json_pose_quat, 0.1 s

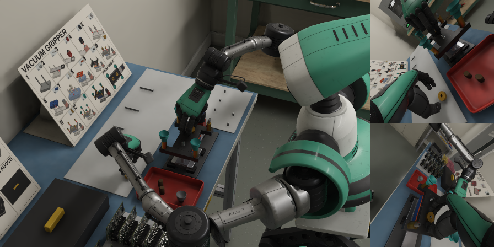R 437 -18 107, 16 -4 -99, 22 98 -1, 24, tips 14 29 124, 24 68 125, 7 68 125, -9 41 58, -22 40 52. L 571 147 54, 16 -1 -99, 0 100 -1, 40, tips 15 -20 125, 24 -74 126, 6 -74 125, -10 -40 66, -21 -39 60. Base. Camera 28 1088 1169, 27 -70 -66, -93 -37 0
{"right": {"position": [0.437, -0.018, 0.107], "rotation": [0.084, 0.110, 0.990, -0.013], "gripper": 0.024, "thumb": [0.014, 0.029, 0.124], "index": [0.024, 0.068, 0.125], "middle": [0.007, 0.068, 0.125], "ring": [-0.009, 0.041, 0.058], "little": [-0.022, 0.040, 0.052]}, "left": {"position": [0.571, 0.147, 0.054], "rotation": [0.082, 0.002, 0.997, -0.004], "gripper": 0.040, "thumb": [0.015, -0.020, 0.125], "index": [0.024, -0.074, 0.126], "middle": [0.006, -0.074, 0.125], "ring": [-0.010, -0.040, 0.066], "little": [-0.021, -0.039, 0.060]}, "base": [0.000, 0.000, 0.000]}

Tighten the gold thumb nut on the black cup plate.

{"right": {"position": [0.438, -0.019, 0.106], "rotation": [0.082, -0.129, 0.988, 0.011], "gripper": 0.027, "thumb": [0.014, 0.027, 0.124], "index": [0.024, 0.069, 0.125], "middle": [0.007, 0.070, 0.125], "ring": [-0.010, 0.041, 0.058], "little": [-0.021, 0.040, 0.052]}, "left": {"position": [0.571, 0.146, 0.054], "thumb": [0.015, -0.019, 0.125], "index": [0.023, -0.074, 0.126], "ring": [-0.010, -0.040, 0.065]}}
